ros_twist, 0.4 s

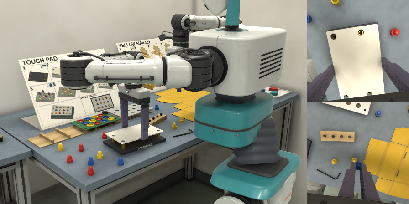R 358 -138 975, 0 0 -100, 0 -100 0, 12. L 350 154 868, 0 0 -100, 97 -23 0, 111. Base. Camera -446 1027 1354, 60 -74 -30, -78 -63 0

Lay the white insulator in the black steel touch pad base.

right_twist: {linear: {x: 0.000, y: 0.000, z: 0.000}, angular: {x: 0.00, y: 0.00, z: 0.00}}
right_gripper: {position: 0.000}
left_twist: {linear: {x: -0.001, y: -0.003, z: -0.007}, angular: {x: 0.00, y: 0.00, z: 0.00}}
left_gripper: {position: 0.105}
cmd_vel: {linear: {x: 0.000, y: 0.000}, angular: {z: 0.000}}
